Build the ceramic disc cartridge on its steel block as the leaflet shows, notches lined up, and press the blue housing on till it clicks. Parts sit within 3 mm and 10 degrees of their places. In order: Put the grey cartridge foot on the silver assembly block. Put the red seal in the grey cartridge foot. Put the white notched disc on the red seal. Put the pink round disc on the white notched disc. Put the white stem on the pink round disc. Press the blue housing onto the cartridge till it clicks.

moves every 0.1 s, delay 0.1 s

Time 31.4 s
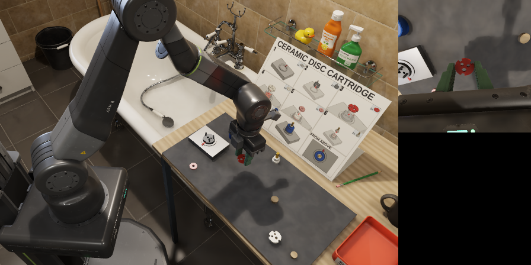C550 R534708400499600499551499414033e475579390

R483499517500518500500
R483498517501518500500
R484497517501519500500
R485497517500519500500
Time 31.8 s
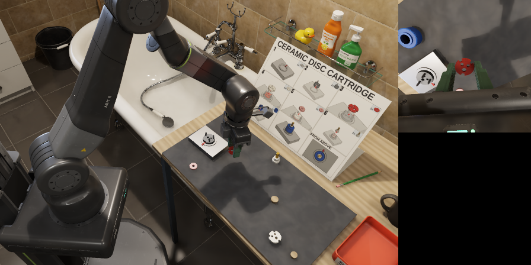C550 R528708408499600499525499403033e471577394

R486498517500518500500
R485498516500518500500
R483498516500518500500
R483498516501518500500
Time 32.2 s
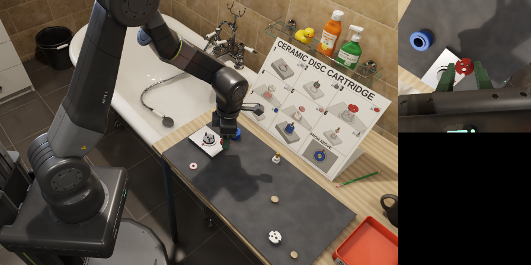C550 R521707416499600499496499400033e467576397

R484498517501518500500
R483498517500519500500
R483499516500518500500
R486505513500515500500
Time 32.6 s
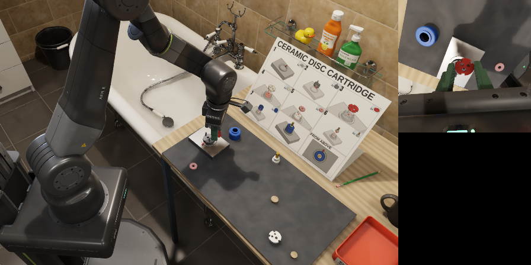C550 R515706424499600499468499405033e462575401

R490511509501512501500
R495514504501507500500
R498513500
R499508499
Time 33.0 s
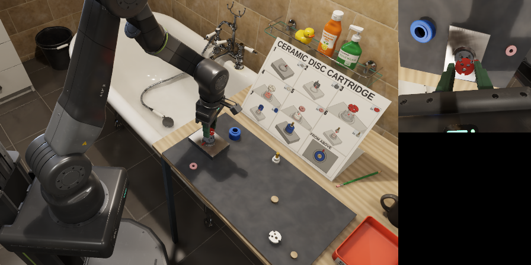C550 R510710428499600500451499413033e462577405

R499502499500500500500
R499499499
hold
hold
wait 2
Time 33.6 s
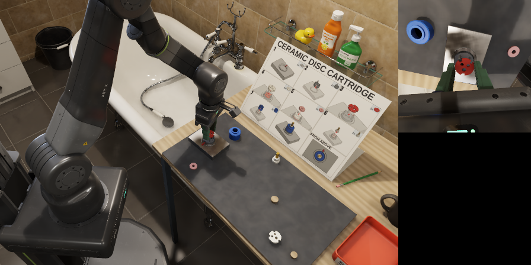C550 R510713429499600500451499413033e463578406

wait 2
R500500500
hold
R500500500
R499500500
hold
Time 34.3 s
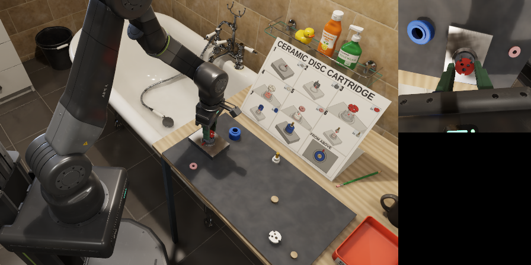C550 R511713429499600500451499413033e463578406

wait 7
R500500499
hold
R499501499500499500500
R499503499
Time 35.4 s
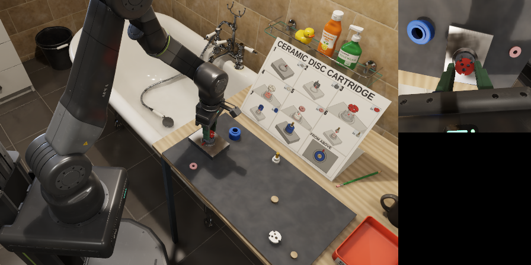C550 R511713429499600500451499413033e463578406

R499503499
R500502499
R499501499
R499501499
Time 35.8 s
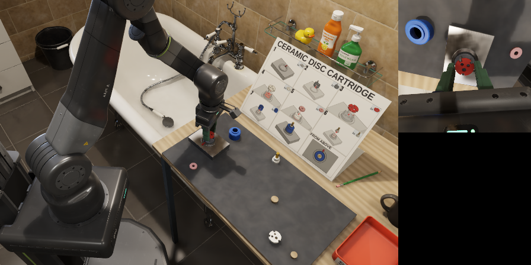C550 R510715429499600500452499412033e464579407

hold
hold
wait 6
R499501499
R499502499
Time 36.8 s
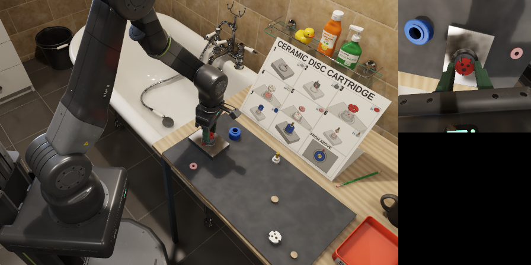C550 R510715429499600500452499412033e464579407

R499503499
R498503499
R498503499
R499503499
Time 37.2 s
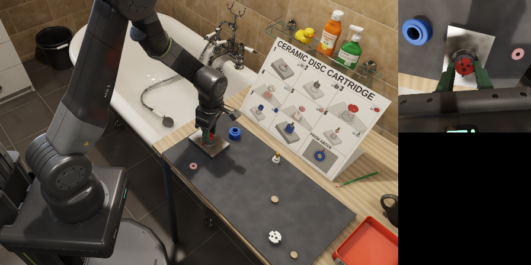C550 R510716429499600500452499412033e465580408

R499502499
R499502499
hold
hold
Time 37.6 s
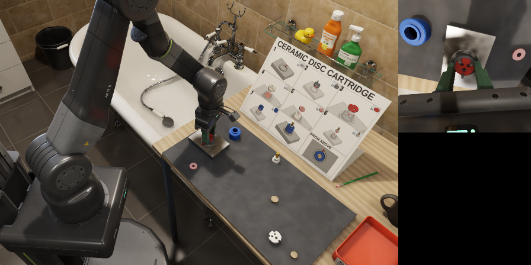C550 R510718429499600500452499412033e465580409

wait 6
R500499500500500500517
hold
hold
hold
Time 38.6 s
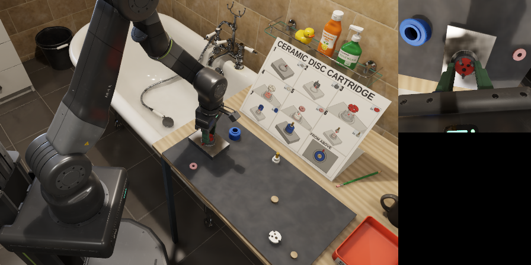C550 R510718429499600500452499412033e465581409

hold
hold
hold
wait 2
R499493498
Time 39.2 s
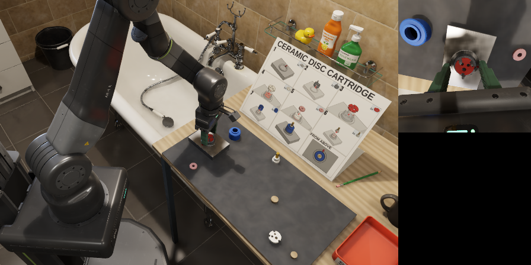C550 R510718429499600500452499412050e465581409

R499485498
R499477498
R501472496
R508475483500502500500
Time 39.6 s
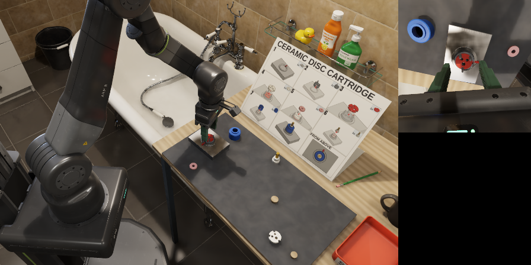C550 R510710429499600500452499412050e462577406

R515483468500504500500
R519493460500505500500
R519499458500506500500
R520502458500506500500
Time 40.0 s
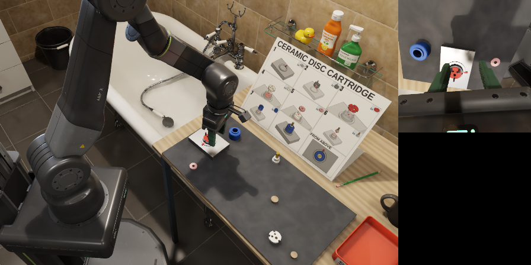C550 R517705415499600500446500416050e462573397

R521502458499505500500
R522502458499505500500
R522502458500505499500
R520501458500506499500
